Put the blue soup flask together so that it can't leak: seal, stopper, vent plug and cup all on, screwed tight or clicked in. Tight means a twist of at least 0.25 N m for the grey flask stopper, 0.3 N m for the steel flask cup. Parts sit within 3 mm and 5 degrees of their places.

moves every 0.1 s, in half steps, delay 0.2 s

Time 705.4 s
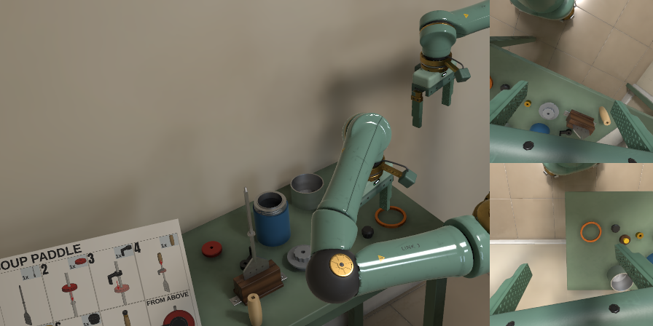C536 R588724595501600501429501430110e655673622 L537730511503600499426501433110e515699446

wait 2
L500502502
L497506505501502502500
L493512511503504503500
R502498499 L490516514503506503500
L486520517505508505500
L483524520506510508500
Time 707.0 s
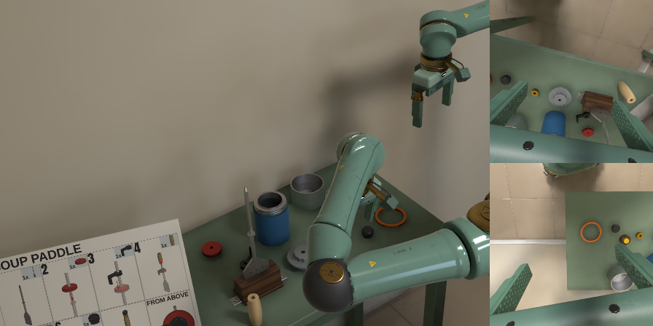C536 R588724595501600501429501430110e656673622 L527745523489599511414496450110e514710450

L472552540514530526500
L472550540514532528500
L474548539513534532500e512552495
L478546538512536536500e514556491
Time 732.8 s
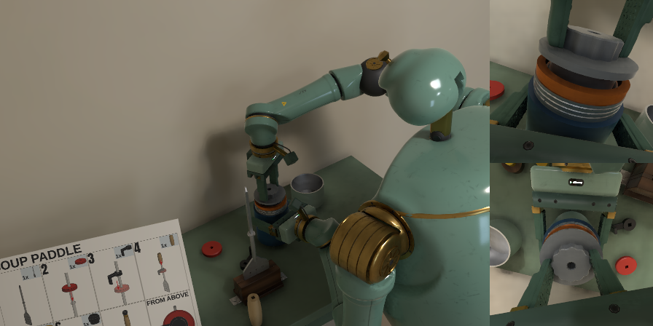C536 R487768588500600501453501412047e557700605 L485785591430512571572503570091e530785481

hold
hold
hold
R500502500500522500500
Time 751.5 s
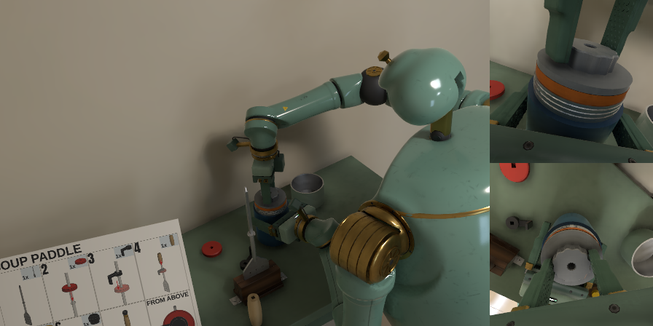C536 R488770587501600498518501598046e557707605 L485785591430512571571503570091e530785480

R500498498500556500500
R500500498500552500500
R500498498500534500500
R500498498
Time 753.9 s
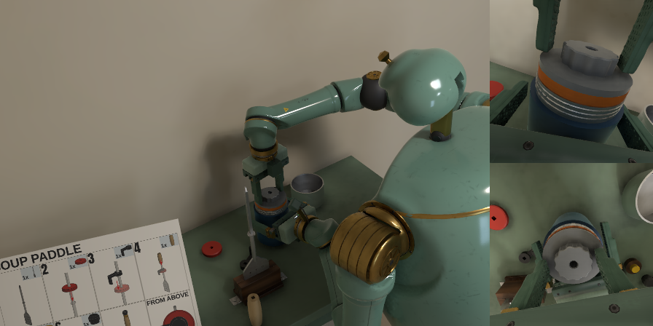C536 R488769586500600498576501565061e557710606 L485785591431512571572502569110e530786480

hold
R502484500 L512496484
R504468501501498502497 L526494471501500502500
R514460503501496502500 L541492457503500503500
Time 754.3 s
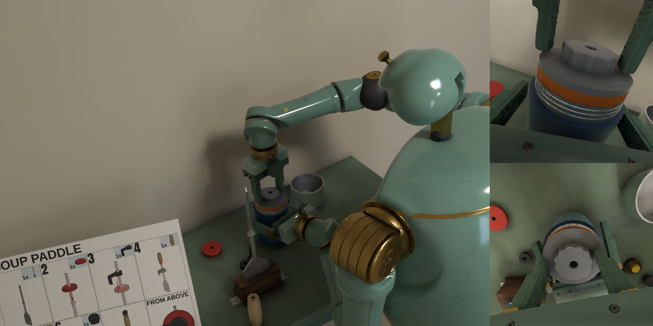C536 R488769586500600498576501565061e557710606 L485785591431512571572503570110e530786480

R528464505500494500497 L552492449503500503500
R543478510499488498500 L555492441503500505500
R556490516500484500496 L552490439505500505500
R564500517500482500500 L544488437507508506500
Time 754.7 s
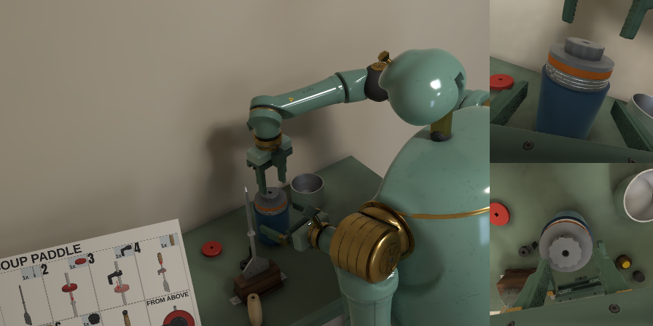C536 R491762587499600499574502567055e559706609 L494783581431510572572503569110e535786472

R566502516500482500495 L534484436507518506500
R567500514500480498500 L525480432507524506500
R565500514500480498497 L520480427507524504500
R564506509499480498500 L520480425507524506500
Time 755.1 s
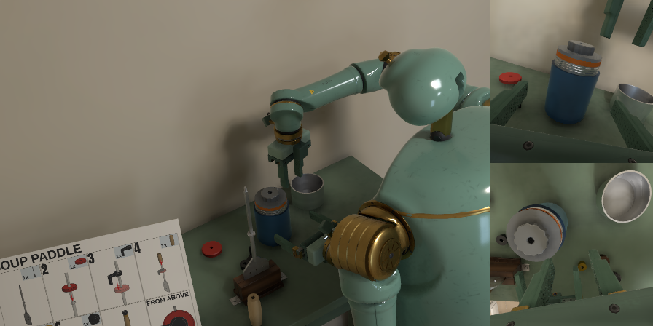C536 R505762591499600499565502576046e570705618 L503781568437505577577503563110e537785456

R560516500499478498500 L520480427507524506500
R557526487500478500500 L516484444507520504500
R553534478500476500495 L511488464505514503500
R551538475500476498500 L506492483
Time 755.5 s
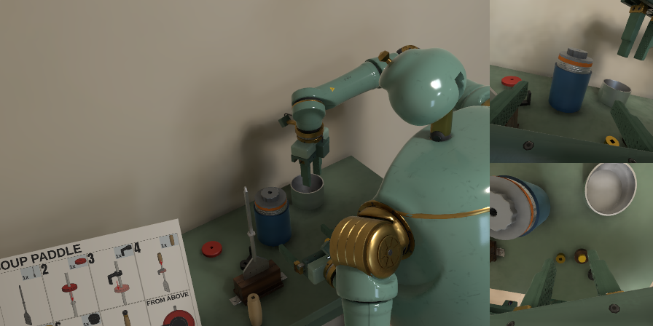C536 R517764592500600498552502585043e580705624 L507777553451499587587503549110e527778435

R549538475500476498500
R547540476500476500500
R542544479498478500500
R528552488498482500500
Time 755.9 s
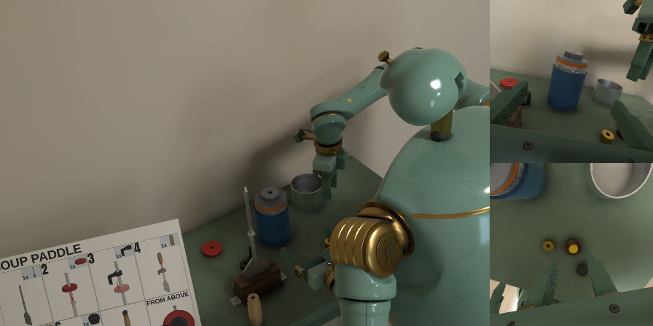C536 R528772587500600499537501593038e586709627 L508776549455498589589503546110e524774429

R515562496500486500500
R509566498500490500500
R507562498500490500500
R505548497500492500500
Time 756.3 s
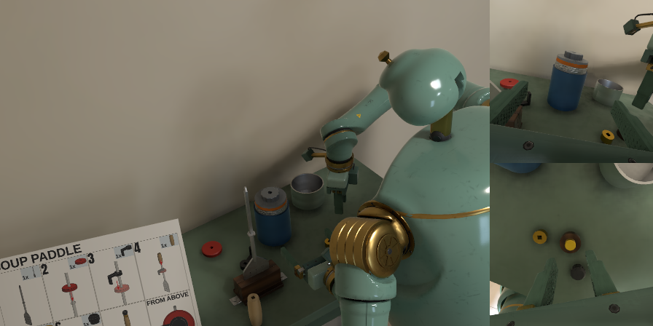C536 R533784585500600499525501597038e589715628 L508776549454497589589503546110e524774429

R502532499
R500514498500498500500
R500504498
hold
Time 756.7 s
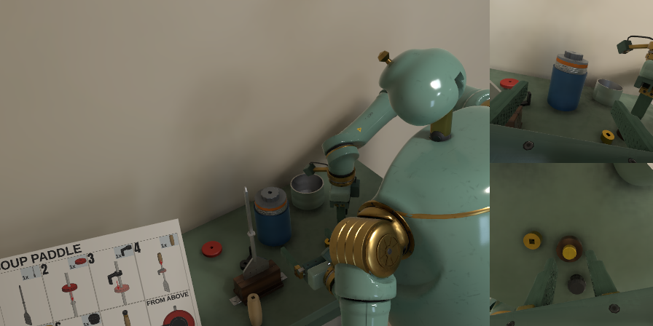C536 R534793585500600498520502598038e589720627 L508776549454497589589503546110e524774429

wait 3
L500500500
hold
hold
L500500498
hold
R500500500500500500497
R500506498
R501514496500500500495
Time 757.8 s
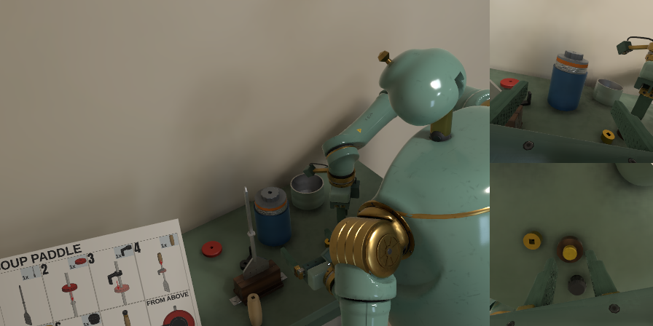C536 R534793584500600498520502598038e589721627 L508776549454497589589503546110e524774429

R501522496
R499526496
R499524496
R499516496
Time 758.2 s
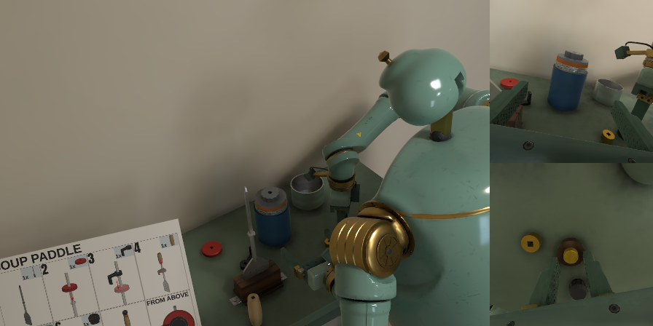C536 R534797584500600498520502598031e589722627 L508776549454497589589503546110e524774429

hold
R500502500
R500500500500500500469
hold
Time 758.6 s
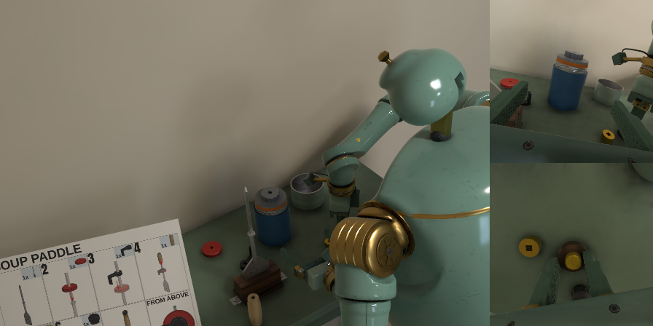C536 R534800583500600498520502598031e588725626 L508776549454497589589503546110e524774429

hold
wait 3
R500490500
R500480500
R500476500
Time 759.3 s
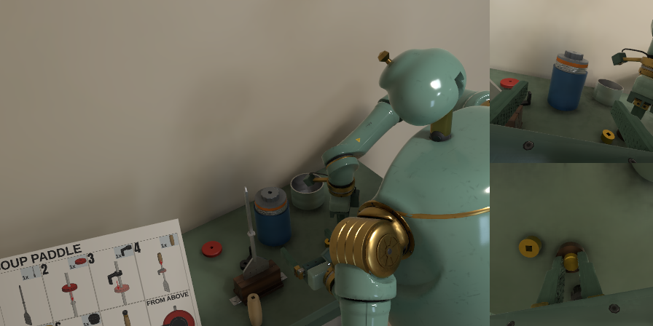C536 R534800583501600498520502598018e588725626 L508776549454497589589503546110e524774429

R500476500
R500470498500496500500
R499460498500490500500
R496446499500482500500
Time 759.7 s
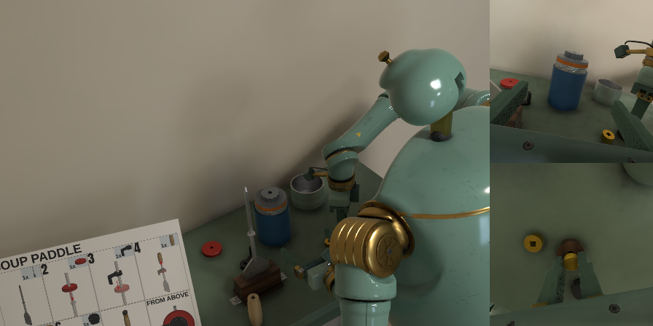C536 R533795583500600498520502598018e588722627 L508776549454497589589503546110e524774429

R494434499500478500500
R494426499500476500500
R490424498500476500500
R480432499500478498500
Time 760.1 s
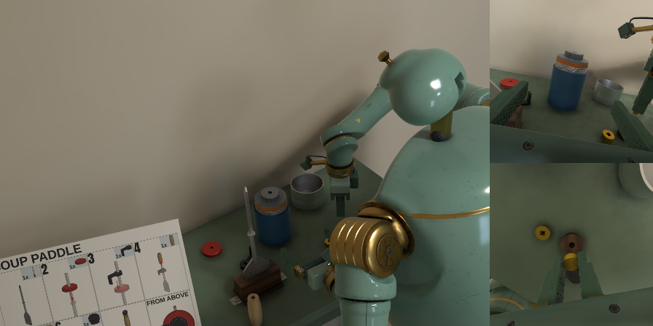C536 R533783583500600498507502600018e588715627 L508776549454497589589503546110e524774429

R467440502500478498500
R451450507500478500500
R442458509500478500500
R438462508500478500500
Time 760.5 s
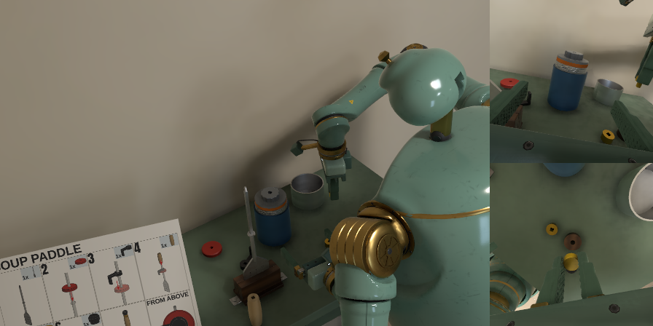C536 R527769584501600499490501599018e585705627 L508776549454497589589503546110e524774429

R437462505500478502500
R435466505500478502500
R433472504501478502500
R431482504501480502500
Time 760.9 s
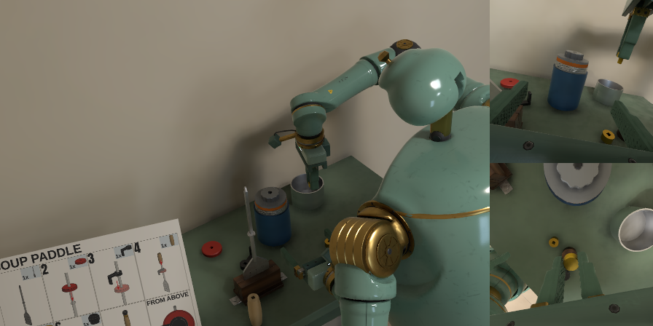C536 R514761585501600498474502597018e577699622 L508776549454497589589503546110e524774429

R429490503501482502500
R427498503500484500500
R429504505500486500500
R441506506501490502500
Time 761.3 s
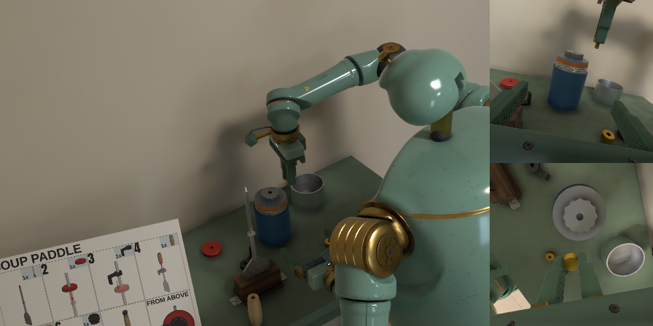C536 R500758586501600499461502592018e567696614 L508776549454497589589503546110e524774429

R460504505501492502500
R479500503
R494500501
hold
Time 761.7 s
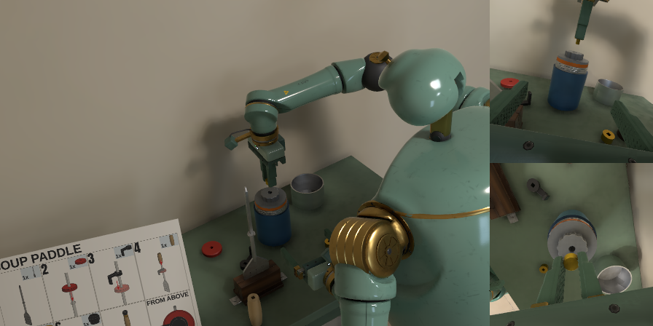C536 R489759587501600499454502589018e558697606 L508776549454497589589503546110e524774429

hold
R502506500
R504512499
R504516499
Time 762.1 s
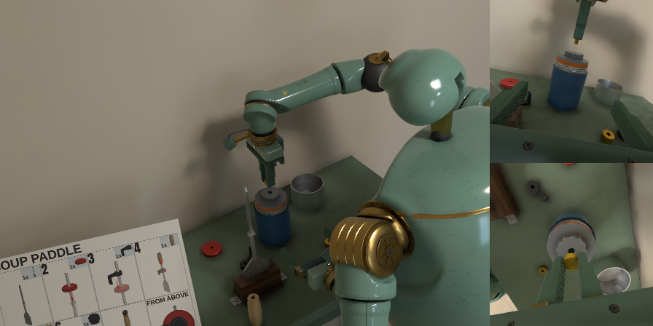C536 R488759587501600499454501589018e557698605 L508776549454497589589503546110e524774429

R502514500
R500512500
R500508498
R500504498
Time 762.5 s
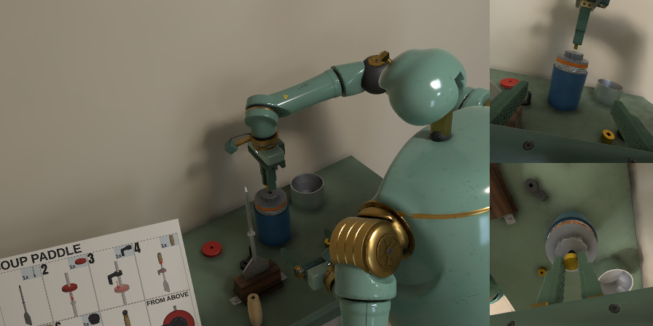C536 R489762588501600499454501589018e558699606 L508776549454497589589503546110e524774429

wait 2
R502500500
R501500502
R501502502
hold
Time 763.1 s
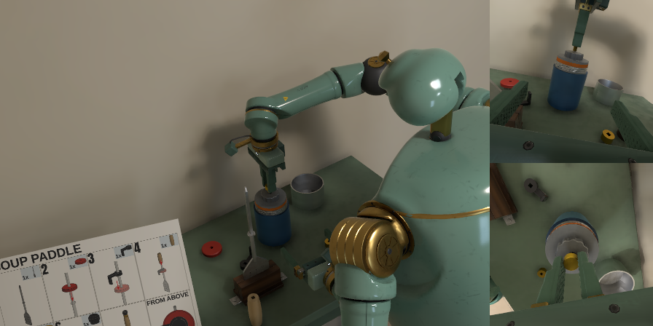C536 R489763587501600499454501589018e557700606 L508776549454497589589503546110e524774429

R502504500
R500504500
R500504500
R500504500
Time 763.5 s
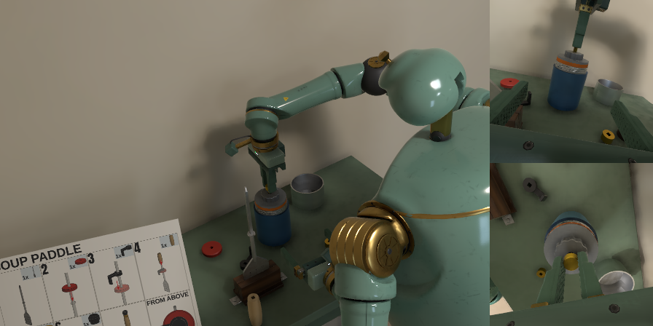C536 R489764588501600499454501589018e558700606 L508776549454497589589503546110e524774429

R502506500
R502508500
R502508500
R502508500
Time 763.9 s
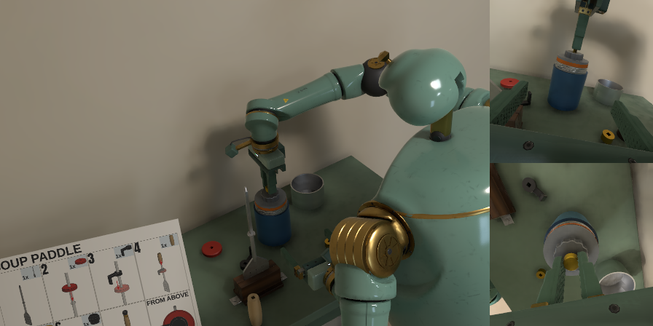C536 R489765588501600499454501589018e557701606 L508776549454497589589503546110e524774429

R500508500
hold
R500504500
R500504500
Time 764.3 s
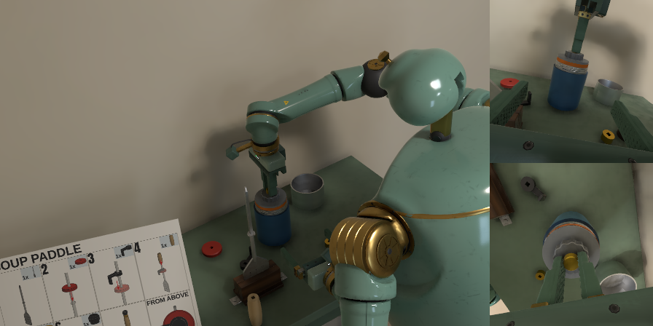C536 R489767588501600499454501589018e557702606 L508776549454497589589503546110e524774429

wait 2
R500504500
R500506500
R502508500
R501510502
R501512502
R502514500
L500500502
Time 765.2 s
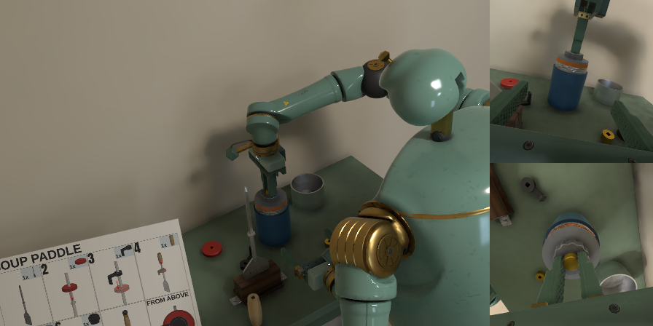C536 R489767588501600499454501589018e557702606 L508776549454497589589503546110e524774429

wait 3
R502510500
R502506500
R502502500
R502500499
R502496499
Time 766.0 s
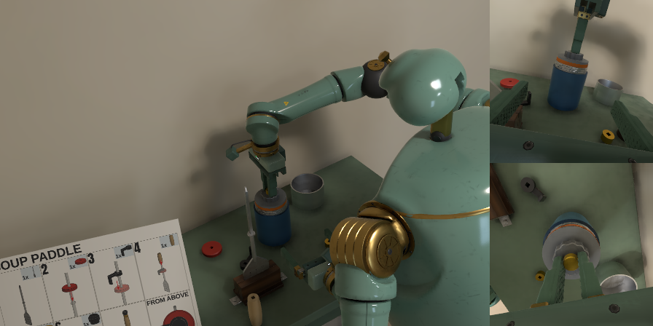C536 R489767588501600499454501589018e557702606 L508776549454497589589503546110e524775429

R502494499
hold
hold
R500496500
hold
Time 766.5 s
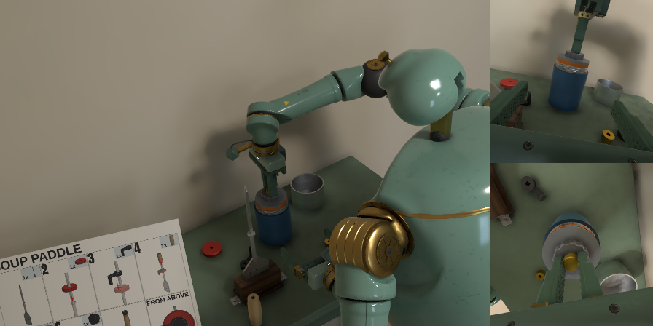C536 R489767588501600499454501589018e557702606 L508776549454497589589503546110e524775429

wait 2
R500498498
R500500498
hold
R500502500500500500520
hold
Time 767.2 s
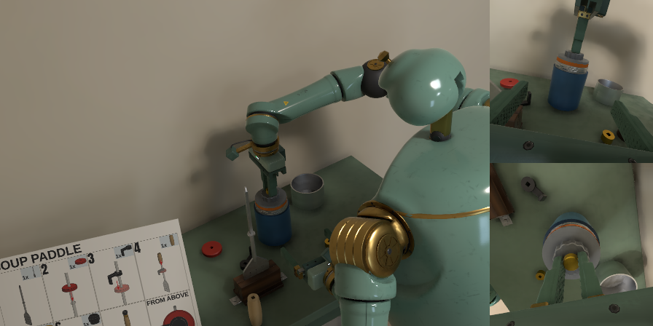C536 R489767588501600499454501589018e557702606 L508776549454497589589503546110e524774429

hold
hold
hold
hold
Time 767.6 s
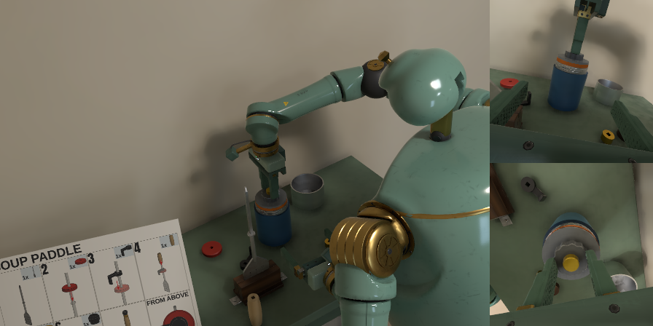C536 R489767588501600499454501589038e557702606 L508776549454497589589503546110e524774429

R500490500500500500504 L506502516499500498500
R500476500500500500511 L514506534495500497500
R501464502 L526506554491498496500
R503460505 L532504561489498495500
R503472503 L525500543493500496500e496520550
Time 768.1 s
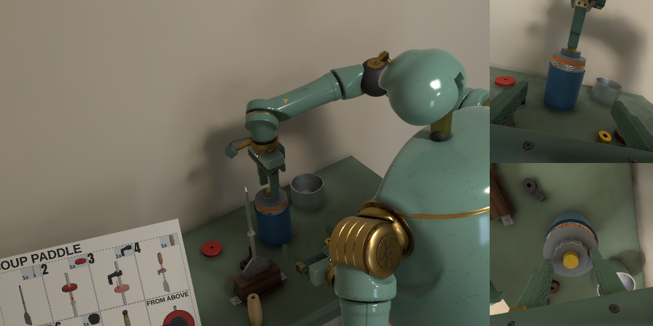C536 R489764588501600499454501589049e557701606 L509777554454500589589503546110e525777432

L510500517e465506525
R502494499500500500525 L506502510496502499500e463502518
R506478501 L517504533493500496500e494514542
R511466507 L528504548491500496500e506518561
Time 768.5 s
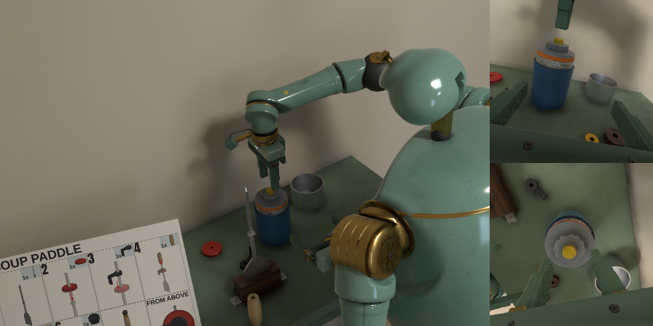C536 R489759588501600499454501589064e558697606 L513777562454505588589503546110e525781442

R509476504 L523502534493500496500e475512552
L507500512e434498535
Le417490529
Le416484531
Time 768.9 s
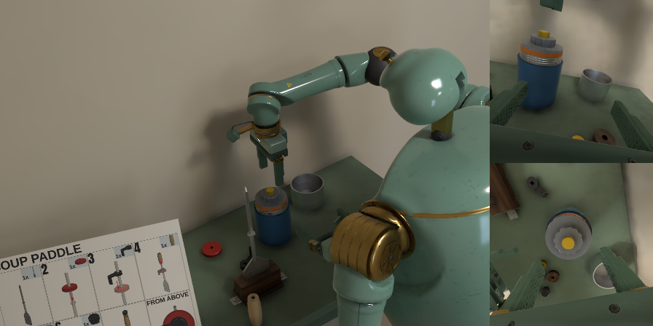C536 R491755589501600499454501589074e560695607 L518778569454511588589503546110e522784452

L500500500500500500500e421482536
L500500500e425478539
R504490501500500500526 L507502514496500499500e453488548
R511472505 L519502540493500496500e495502565
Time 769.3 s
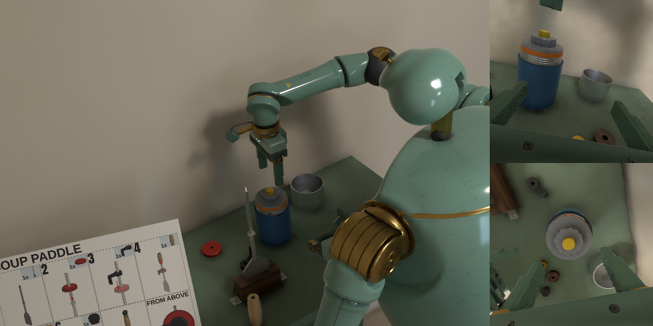C536 R491755589501600499454501589074e560695607 L517778569454510588589503546110e506781458

R515462506500500500524 L530504565489498493500e524512580
R514468503 L531506577487496493500e538512588
R508482502 L524510578487496493500
L521514575487494493500
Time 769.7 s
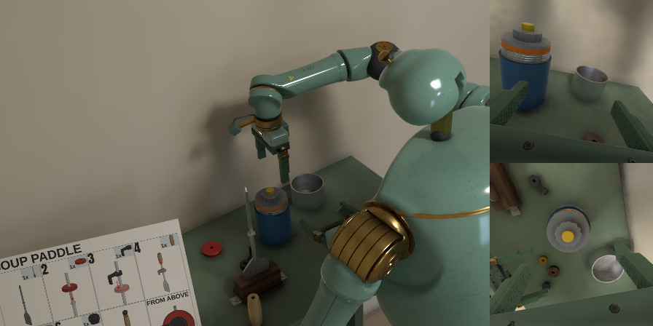C536 R493749590501600499454501589110e561692608 L521779578453516587588503547110e502780471

L513514573487494493500
L507516572489494493500
L497520571491496494500
L487526569493496496500
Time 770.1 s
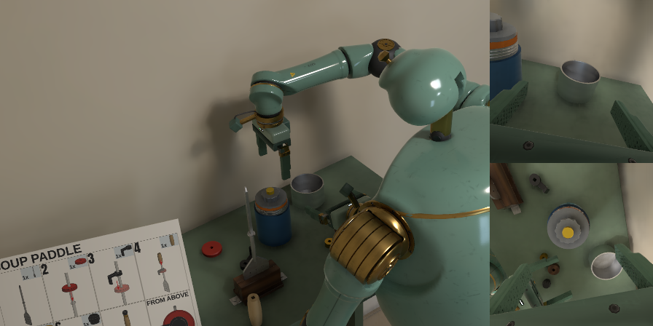C536 R493748590501600499454501589110e562690608 L525782594450526583586503551110e511781488

L480526559495498497500
L479520542
L486512523499500498500
L492506508
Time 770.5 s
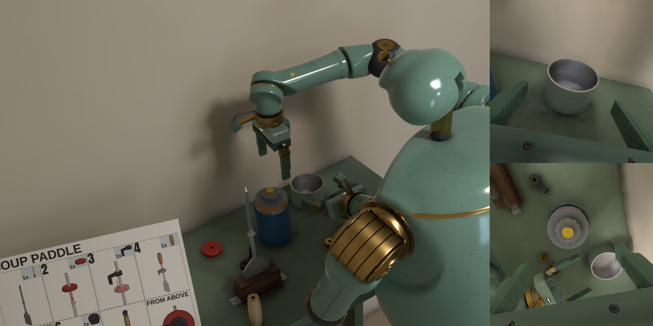C536 R493748590501600499454501589110e562690608 L522787608449531580585503553110e515778500

L498500501500500500500
hold
hold
L496504509
L489510522
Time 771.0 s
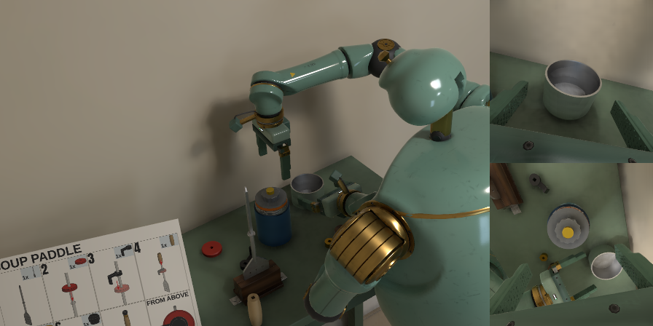C536 R493748590501600499454501589110e562690608 L520788610449532580585503553110e514777502

L481514537
L475516543500500500497
L470520546
L471520544
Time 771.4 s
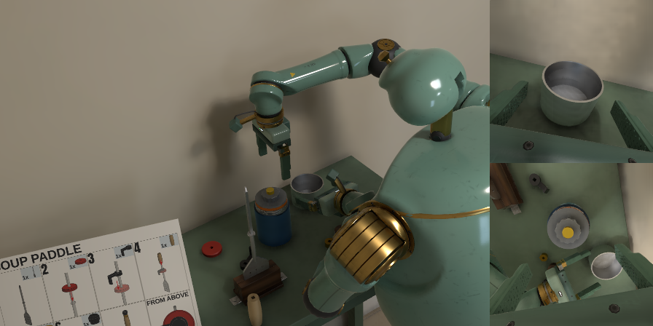C536 R493748590501600499454501589110e562690608 L518790614449532580584503553110e514775505

L477516534
L487510521
L495504511
hold
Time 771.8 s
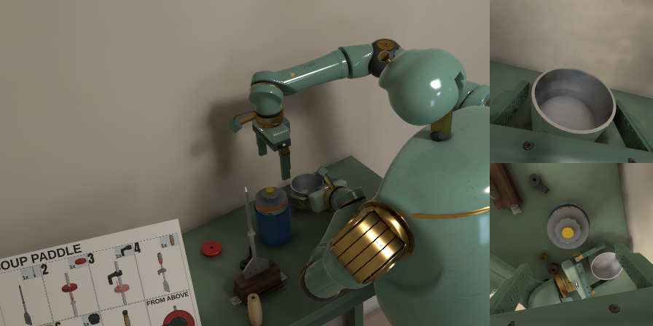C536 R493748590501600499454501589110e562690608 L512794623448532580584503554107e513771512

hold
L500500498500500500465
hold
hold
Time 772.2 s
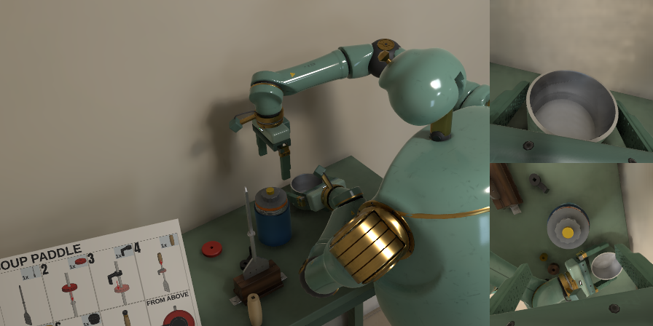C536 R493748590501600499454501589110e562690608 L512795625449532580585503553107e513770514

hold
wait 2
L500486500
L502476500
L502468499502500499500
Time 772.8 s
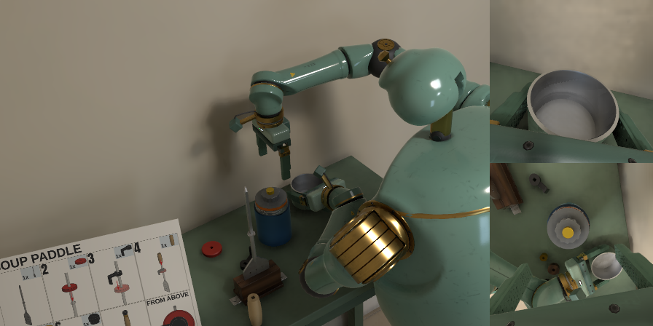C536 R493748590501600499454501589110e562690608 L511795625449532580585503553090e513770514

L504468499505498497500
L503470497508496492500
L505472497513494487500
L506472493519492482500
